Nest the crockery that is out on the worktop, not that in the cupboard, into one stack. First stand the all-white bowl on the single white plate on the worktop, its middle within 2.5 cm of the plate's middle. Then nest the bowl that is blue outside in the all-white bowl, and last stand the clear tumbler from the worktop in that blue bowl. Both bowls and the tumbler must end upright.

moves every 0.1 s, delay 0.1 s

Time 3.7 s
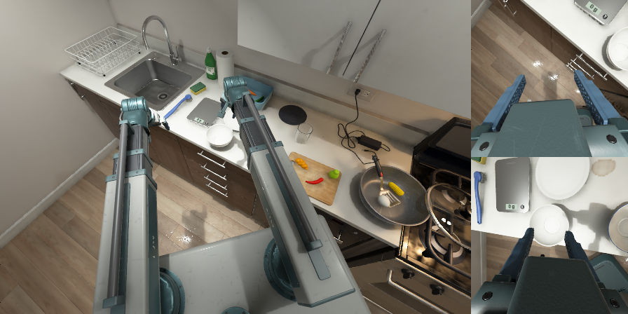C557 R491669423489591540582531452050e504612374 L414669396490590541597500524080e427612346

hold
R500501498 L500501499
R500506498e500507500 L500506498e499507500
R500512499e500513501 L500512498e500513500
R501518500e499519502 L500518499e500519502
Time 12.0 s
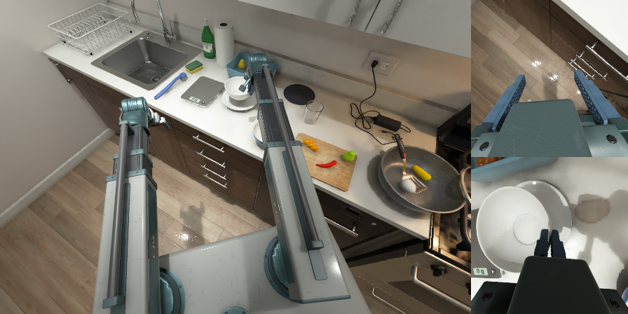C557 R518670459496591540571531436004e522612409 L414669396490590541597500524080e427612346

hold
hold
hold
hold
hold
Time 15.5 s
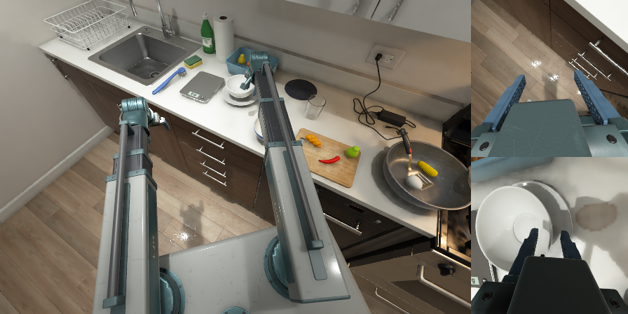C557 R519670461496591540571531437036e522612411 L414669396490590542597500524080e427612346

R500473499e500478498 L500474499e500478499
R500471499e500477498 L500472499e500477499
R500474499e500477500 L500474499e500477500
R500480499e500482502 L500481499e499482502
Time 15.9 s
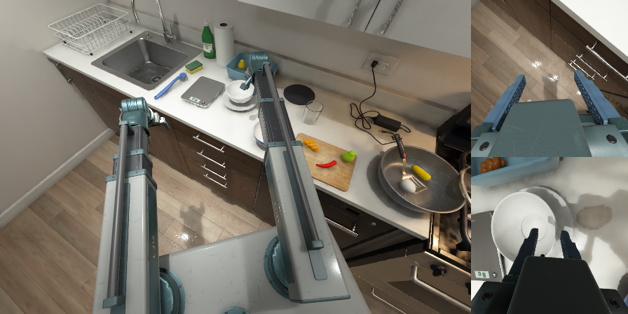C557 R519669461496591541571531437036e522613411 L414669396490590542597500524080e427613346

hold
L500498499
hold
hold
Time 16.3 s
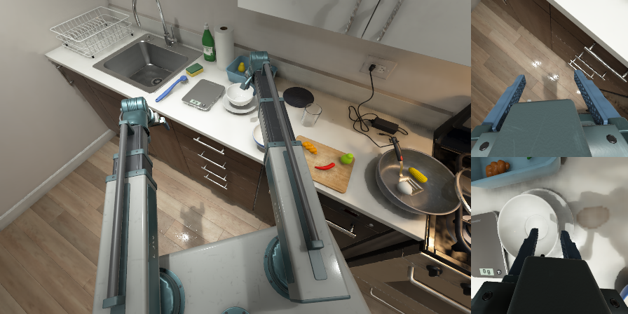C557 R519670461496591540571531437036e522612411 L414669396490590541597500524080e426612346

R501498498500500500514
R505498492
R512498484
R523498469500499500500
R532498456500498500500
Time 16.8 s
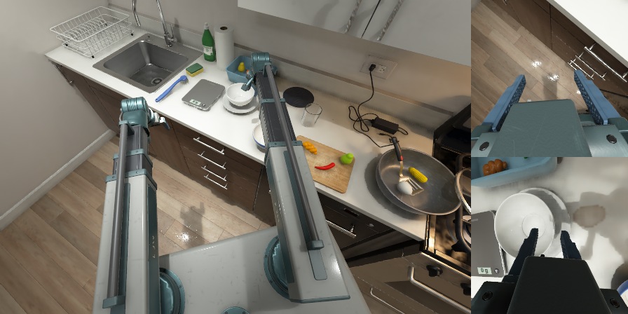C557 R521670458496591540571531437039e524612408 L414669396490590541597500524080e427612346

R534498448499498500500
R532498447499498501500
R529499447
R527499447499499500500
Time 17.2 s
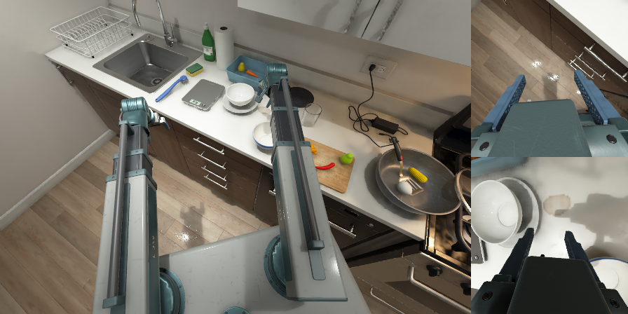C557 R534670439494591540573531439050e536612389 L414669396490590541597500524080e426612346

R525499446499498500500
R523499445
R520499445500498500500
R517499446
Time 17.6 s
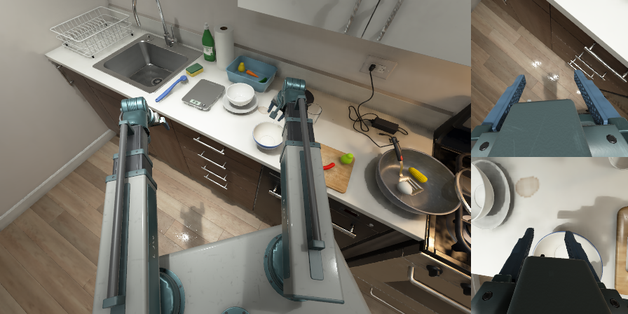C557 R544670416493592539574531441050e546612367 L414669396490590541597500524080e426612346

R514499450499499500500
R511499456499499500500
R507499468
R504499480
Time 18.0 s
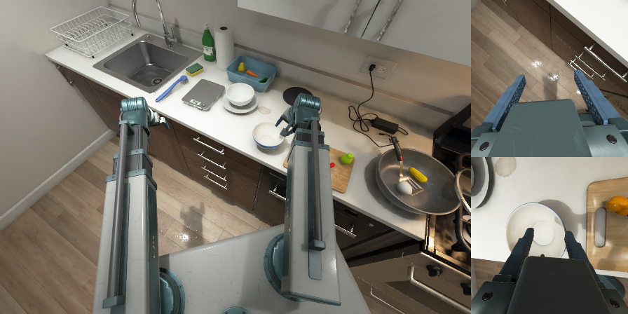C557 R550670396491592539575531442050e550612348 L414669396490590541597500524080e426612346

R501499491
hold
R500499499500499500500
hold
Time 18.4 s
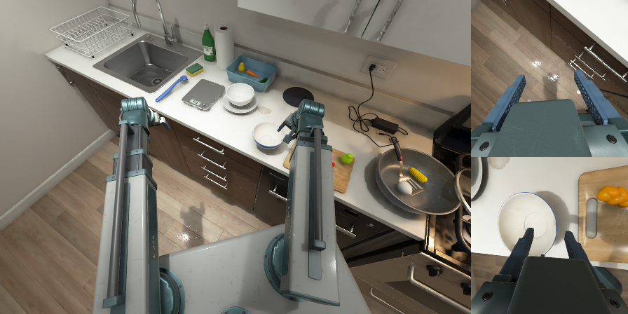C557 R551670391492592538575531442050e551612343 L414669396490590541597500524080e426612346

hold
hold
R500504499e500505501 L500504499e500505500
R500512499e500513501 L500512499e500513500
R500520499e500520502 L500521499e499520501
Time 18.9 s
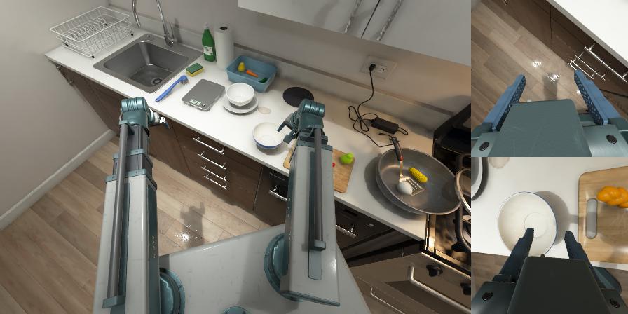C557 R551670391491592538576531443050e551612343 L414669396490590541597500524080e426612346

R500525500e500523503 L500525499e499523502
R500525499e500523503 L500525499e499523502
R500522499e500523500 L500522499e500523500
R500515499e500516499 L500515499e500516499
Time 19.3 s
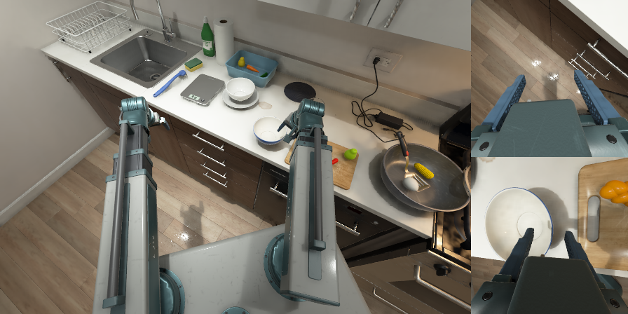C557 R551670391491592538576531443050e551612343 L414669396490591541597500524080e426612347

L500505499
hold
hold
hold
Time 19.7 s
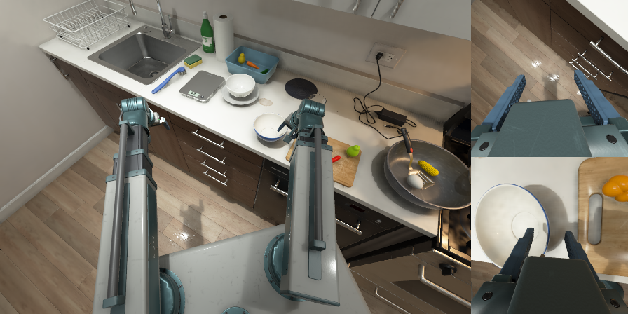C557 R551670391491592538576531443050e551612343 L414669396490590542597500524080e426612346

R499498500500500500490
R498499501500500500460
R498499500500500500460
R499499499500500500460
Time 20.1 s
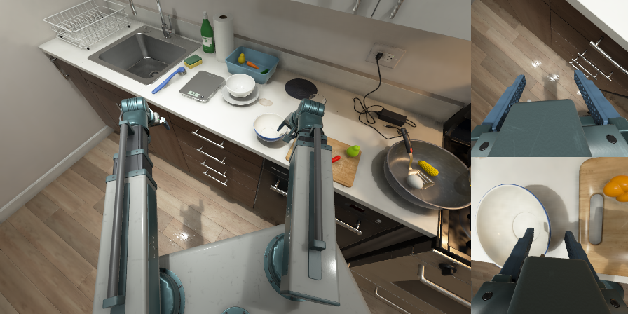C557 R551670391491592538576531443048e551612343 L414669396490590542597500524080e426612346

R500498499500500500460
hold
hold
hold
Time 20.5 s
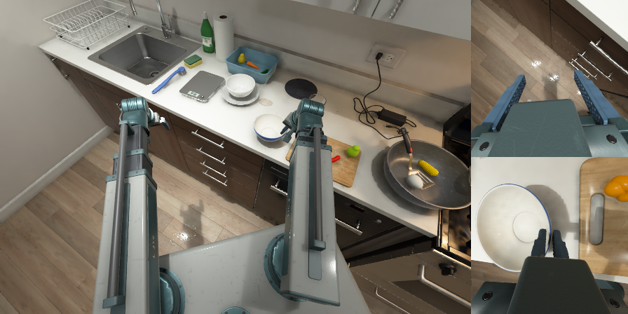C557 R551670391491592538576531443006e551612344 L414669396490590542597500524080e426612346

hold
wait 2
R500496499 L500497499
R500491499e500492500 L500491499e500492501
R500482499e500484500 L500482499e500484500
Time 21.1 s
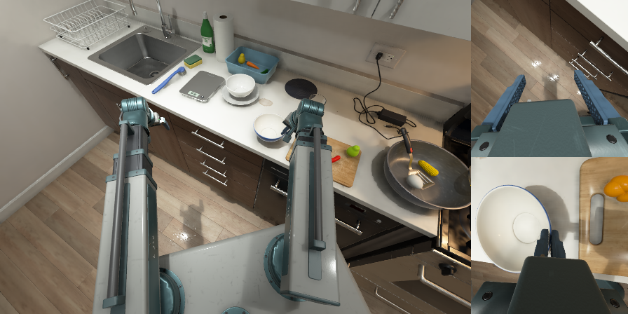C557 R551670391491592538576531443004e551612344 L414669396490590541597500524080e426612346

R500474499e501478497 L500475499e500478498
R500468498e501476494 L500469498e501476496
R500468498e501477494 L500469498e501477496
R500468498e501477496 L500470498e500477498
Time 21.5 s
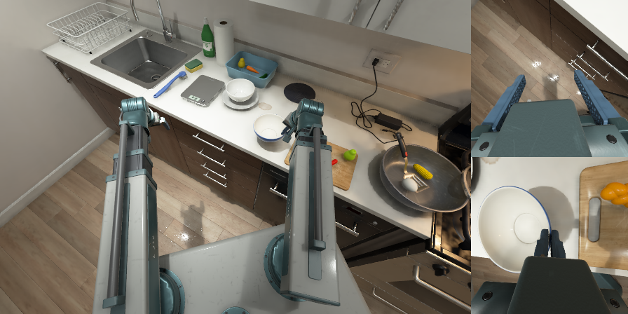C557 R551670391491592539576531443004e551612343 L414669396489590542597500524080e427612346

R499470499e500477498 L500472499e500477500
R499471499e500477499 L500472500e500477501
R500474499e500477502 L500475499e499477503
R500481499499500501500e500482503 L500482499e499482504
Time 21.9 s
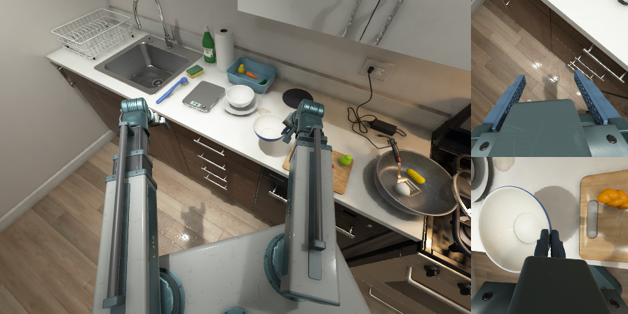C557 R551670391491592539576532443004e550612343 L414669396489590543597500524080e427612345

hold
hold
hold
hold
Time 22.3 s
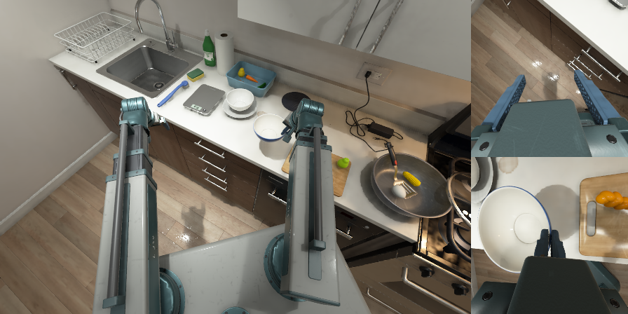C557 R551670391491592538576531443004e551612344 L414669396490590541597500524080e426612346

R499497505
R497497513501501501500
R493498527501503501500
R489498539501503501500
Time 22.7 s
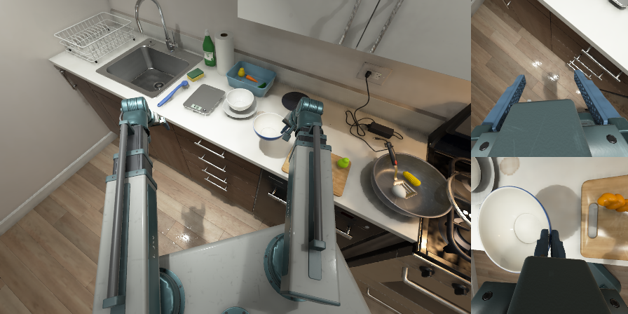C557 R550670394491592538576531442004e550612346 L414669396490590541597500524080e426612346

R486498545501503501500
R484498545501503501500
R483497544501503501500
R482497544501503502500
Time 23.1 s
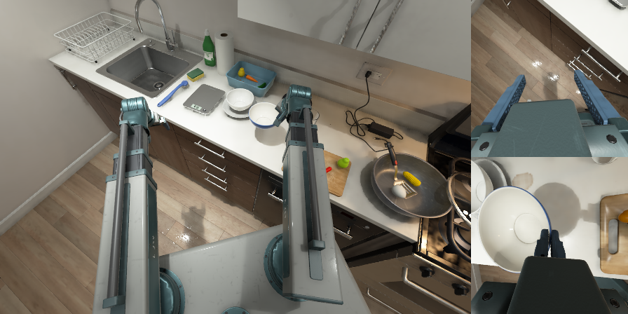C557 R545670412493592539573531439004e546612363 L414669396490590541597500524080e426612346

R480497543501504502500
R478497543501504501500
R475497542501503501500
R474497542501503501500
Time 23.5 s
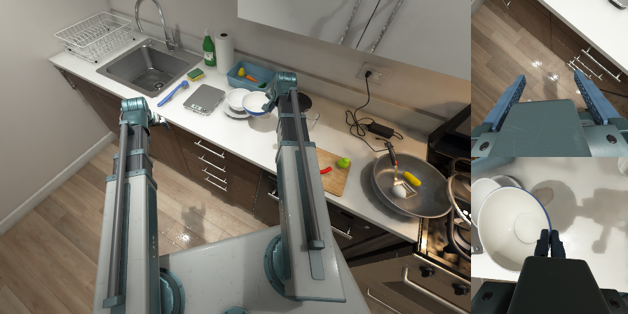C557 R537670431494592539569532435004e539612381 L414669396490590541597500524080e426612346

R473497541501503501500
R472497540501503501500
R473497536501503501500
R476497530501503502500
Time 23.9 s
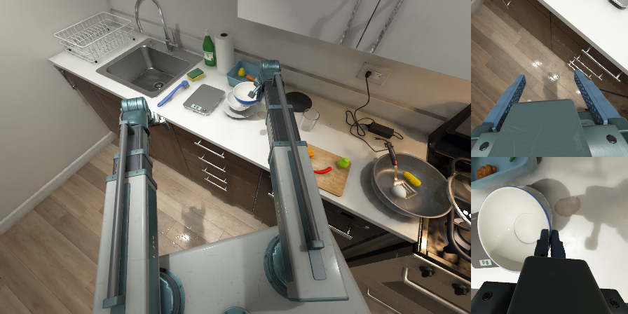C557 R526670448496592539566532432004e529612399 L414669396490590541597500524080e427612346

R482497521
R489497512
R494497504
R498497500
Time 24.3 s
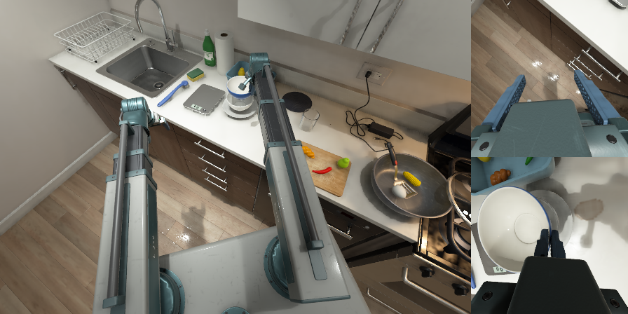C557 R518670458496592540563533430004e522612409 L414669396490590541597500524080e427612346

hold
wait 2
R500498499 L500499499
R500502499e498505501 L500504499e499505501
R500510499e498513500 L500512499e499513501
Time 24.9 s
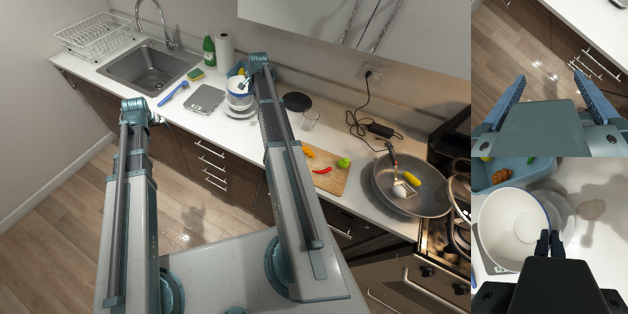C557 R518670459496592540564533430004e522612409 L414669396490590541597500524080e427612346

R500519499e498520502 L500520499e499520502
R500524499e498523503 L500525499e499523503
R500525499e498523503 L500527498e499523504
R500523499e499523501 L500524498e499523502
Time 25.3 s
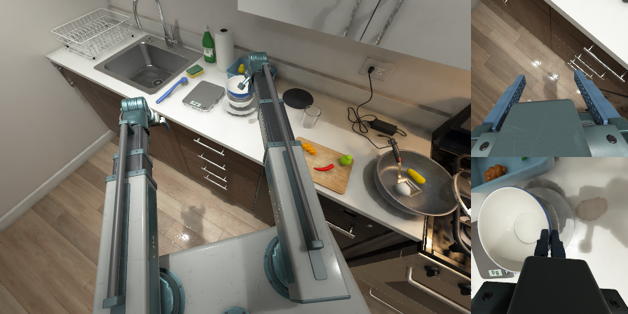C557 R518670459496592539564532430004e522612410 L414669396490591541597500524080e426612346

R500517499e499521498 L500518499e500521499
R500508498e499512499 L500509499e500512499
R500500498
hold
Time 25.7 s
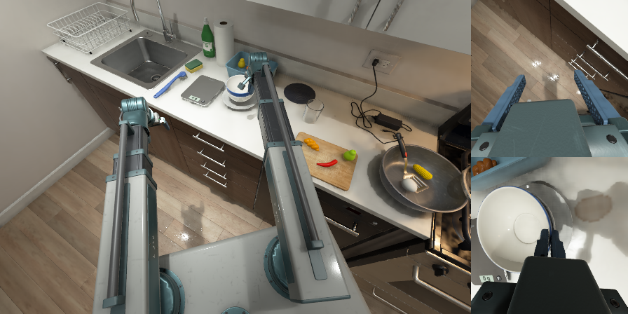C557 R518670459496591540564533430004e522612409 L414669396490590542597500524080e427612346

R500498500500500500500
hold
R500497499
R500497499501500501500
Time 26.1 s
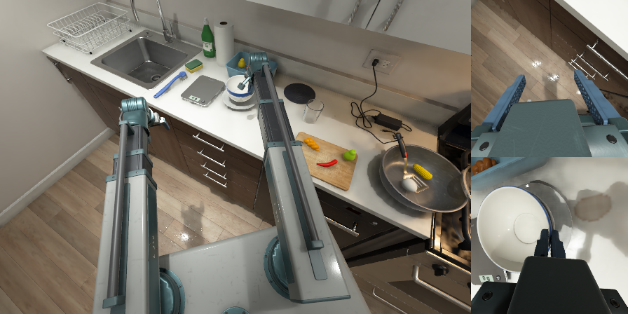C557 R518670459496592540564533430004e522612410 L414669396490590541597500524080e427612346

hold
hold
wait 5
R500498499500500500532
R500499499
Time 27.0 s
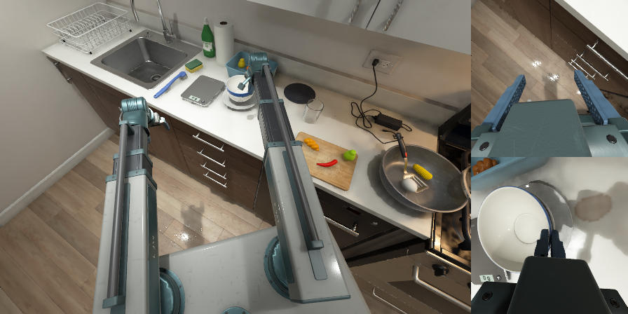C557 R518670459496591540564533430004e522612409 L414669396490590541597500524080e427612346

R500499499499500500500
hold
R500498500500500500500
hold
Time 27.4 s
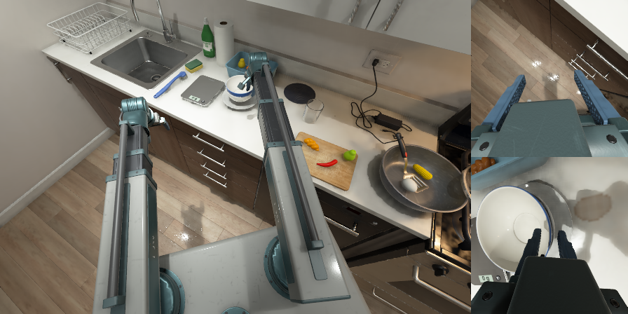C557 R518670459496592539564532430034e522612410 L414669396490590541597500524080e427612346

R500498499
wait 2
R500496499 L500496499
R500489499e500491500 L500490499e500491501
R500480499e500483500 L500481499e500483500
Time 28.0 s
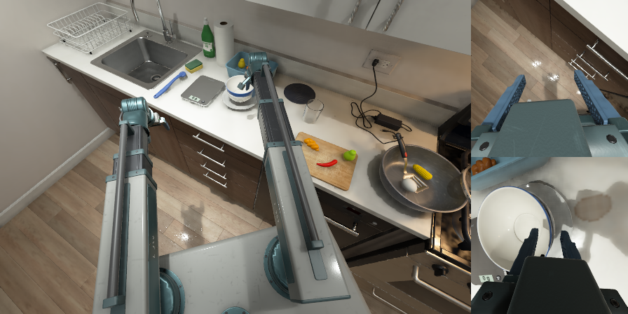C557 R518670459496592539564533430036e521612410 L414669396490590542597500524080e427612346

R500473499e500478499 L500474499e500478500
R500472499e500476499 L500472499e500476499
R500475499e500477501 L500475499e500477501
R500482499e500483501 L500482499e499483502
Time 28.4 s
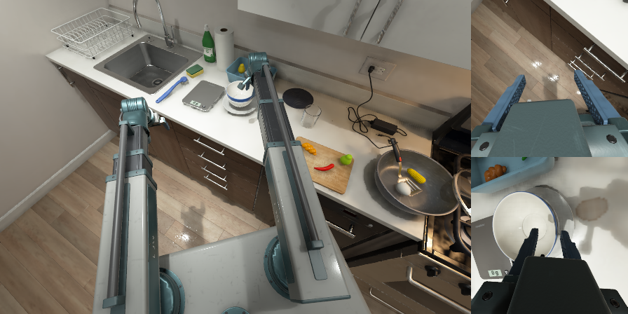C557 R518670459496592540564533430036e521613409 L414669396490590542597500524080e427613346

R500491499
hold
hold
hold
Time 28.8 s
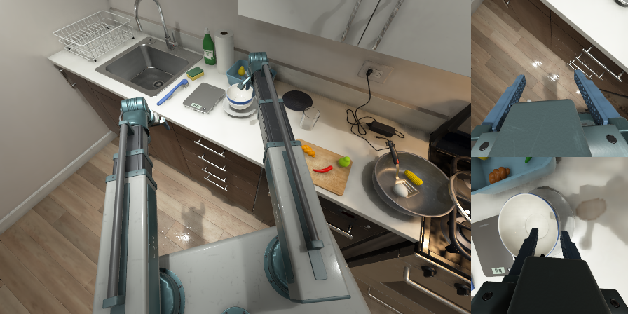C557 R518670459496592539564533430036e521612410 L414669396490590541597500524080e426612346

R510498498500499499514
R522498496500498498500
R543498493501496495500
R560497490501495493500
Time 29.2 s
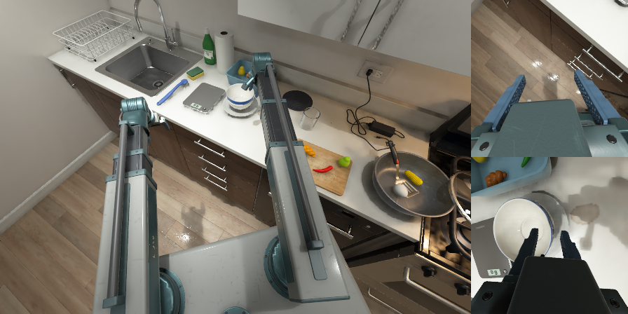C557 R524670458497592540566531431036e525612409 L414669396490590542597500524080e427612346

R568497486501494493500
R568498484500494493500
R566498482499494492500
R565498480499494492500
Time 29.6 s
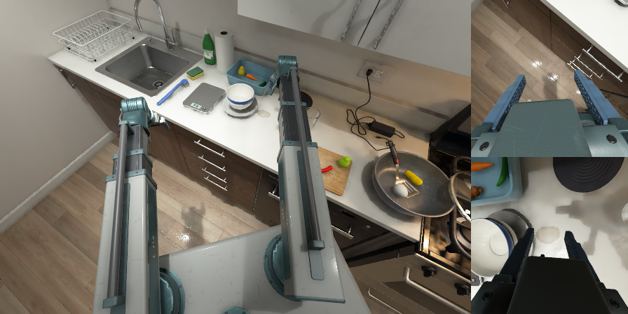C557 R551670453503591540574525438050e544612404 L414669396490590542597500524080e426612346

R564497477499494492500
R563497474499494492500
R560497472499494493500
R558498471499494493500
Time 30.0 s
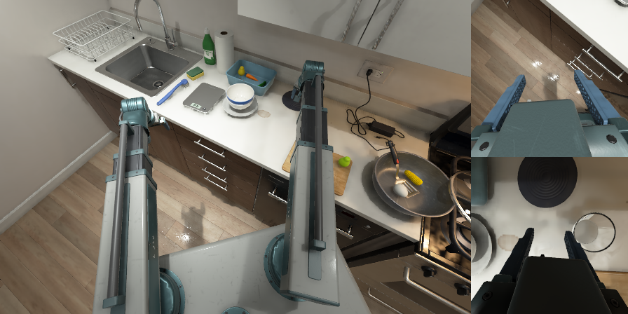C557 R578670443510591540582515445050e563612396 L414669396490590542597500524080e426612346

R552498472498494493500
R544498474498495494500
R531498481499497495500
R519498488499499497500
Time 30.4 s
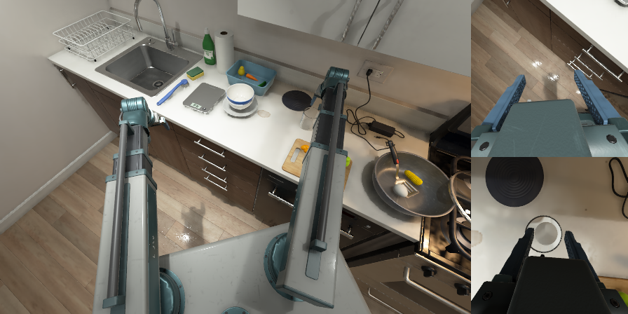C557 R598669432514591539587507452050e579612386 L414669396490590542597500524080e426612346

R508498494
R502498497
hold
hold
R499500499 L500501499
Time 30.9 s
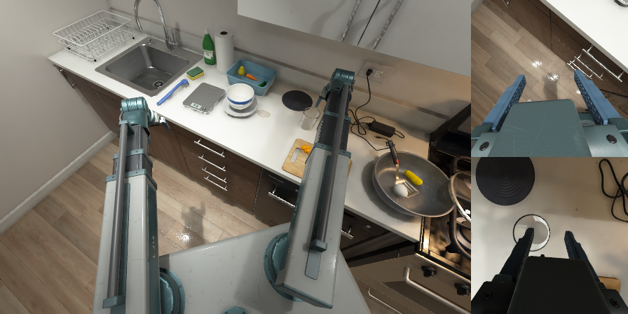C557 R601669430515591538588505452050e582612384 L414669396490590541597500524080e426612346

R500506499e500508500 L500507499e500508501
R500515499e500516500 L500516499e500516501
R500523499e501522501 L500523498e499522502
R499527499e501524502 L500527498e499524503
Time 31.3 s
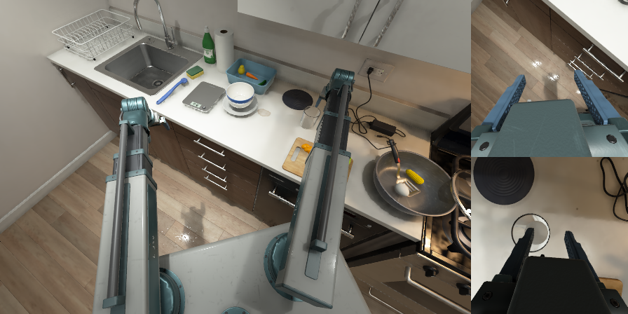C557 R601669430515591538588505452050e582612384 L414669396490590541597500524080e426612347

R499527499e501523502 L499528499e499523504
R500525498e500523500 L499525499e499523503
R500519498e499523496 L500520499e500523498
R500510498e499514496 L500511498e501514497
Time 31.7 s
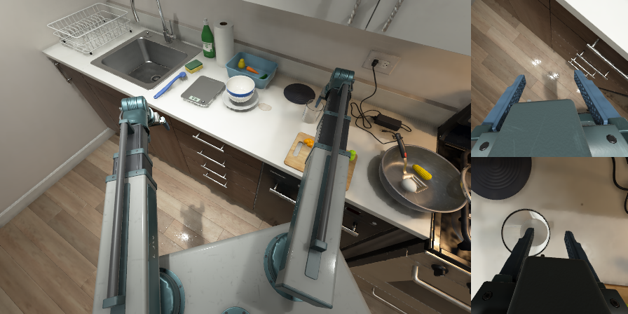C557 R601670430515592537587505452050e582612385 L414669396490591540597500524080e426612347

hold
hold
hold
hold
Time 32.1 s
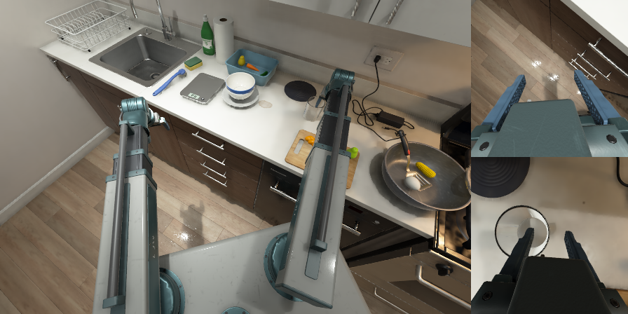C557 R601669430515591538588505452050e582612384 L414669396490590541597500524080e426612346

R500498499500499500460
R500498499500499500460
R500498499500500500460
hold
R499498499500500500461
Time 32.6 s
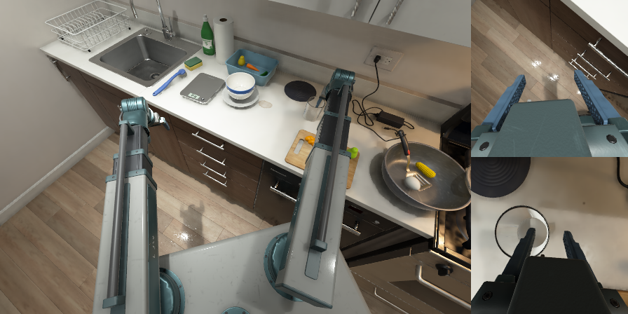C557 R602669430515591538588505453039e582612384 L414669396490590541597500524080e426612346

hold
hold
hold
hold
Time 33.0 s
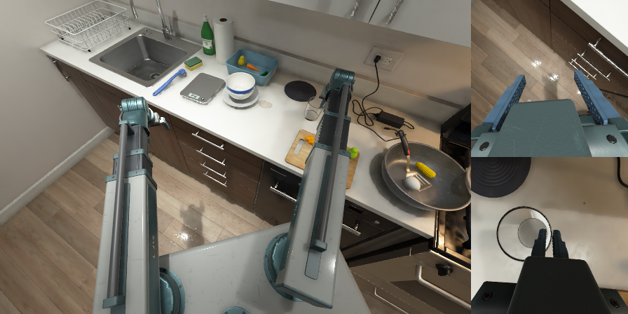C557 R601669430515591538588505453010e582612384 L414669396490590541597500524080e426612346

hold
hold
hold
R500497499 L500498499
R500492499e500494500 L500493499e500494501
